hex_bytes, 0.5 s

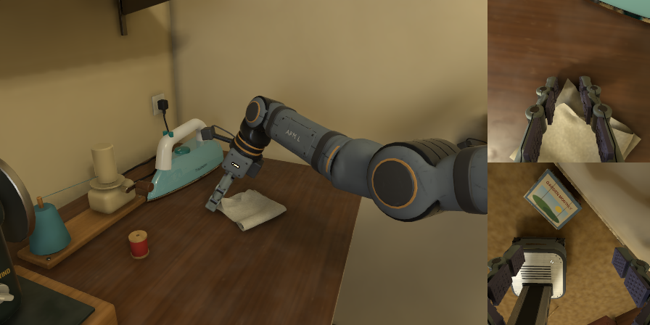R 592 427 723, 0 100 0, 93 0 37, 106. L -57 383 673, -45 88 12, 26 0 97, 28. Camera 406, 0 40 92, 100 -1 0

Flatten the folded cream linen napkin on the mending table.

8008008008008008000017FC7FD804800800800FF5
